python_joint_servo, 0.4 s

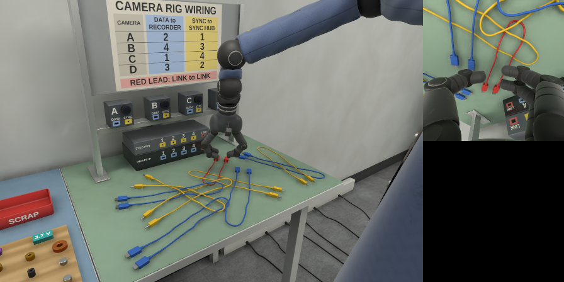R joints 102 32 -119 101 -64 -4 100, 809 -188 865, 15 -4 -99, 53 85 5, 27, tips 0 -26 159, 15 24 160, -15 24 160. Torso joints 705. Base. Camera 63 336 1296, 78 -50 -38, -53 -85 2
arm.servo_j([1.780, 0.566, -2.084, 1.766, -1.125, -0.065, 1.738])
arm.gripper.move(0.027)
arm.move_thumb(0.000, -0.026, 0.159)
arm.move_index(0.015, 0.024, 0.160)
arm.move_middle(-0.015, 0.024, 0.160)
torso.move(0.705)
base.move(0.000, 0.000, 0.000)

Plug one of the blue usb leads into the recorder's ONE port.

arm.servo_j([1.788, 0.636, -2.103, 1.803, -1.144, -0.082, 1.833])
